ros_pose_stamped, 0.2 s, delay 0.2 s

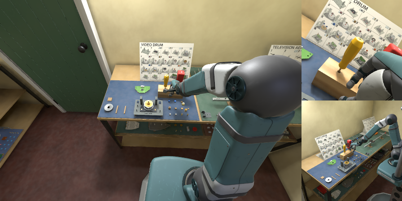R 543 151 136, 10 20 -97, 99 3 11, 9, tips 15 29 124, 16 62 124, 6 44 73. Base. Head 10 53. Camera 13 186 729, 59 11 -80, 18 -98 0
pose: {position: {x: 0.5430, y: 0.1507, z: 0.1356}, orientation: {x: -0.689, y: -0.716, z: -0.107, w: 0.034}}
gripper: {position: 0.0092}
thumb: {thumb_x: 0.0153, thumb_y: 0.0288, thumb_z: 0.1237}
index: {index_x: 0.0159, index_y: 0.0623, index_z: 0.1245}
middle: {middle_x: 0.0065, middle_y: 0.0437, middle_z: 0.0735}
base: {forward: 0.0000, left: 0.0000, turn_left: 0.000}
head: {pan: 0.177, tilt: 0.923}

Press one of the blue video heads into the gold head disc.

pose: {position: {x: 0.5623, y: 0.1365, z: 0.0809}, orientation: {x: -0.702, y: -0.702, z: -0.117, w: 0.029}}
gripper: {position: 0.0088}
thumb: {thumb_x: 0.0154, thumb_y: 0.0286, thumb_z: 0.1240}
index: {index_x: 0.0149, index_y: 0.0642, index_z: 0.1249}
middle: {middle_x: 0.0065, middle_y: 0.0437, middle_z: 0.0747}
head: {pan: 0.174, tilt: 0.923}
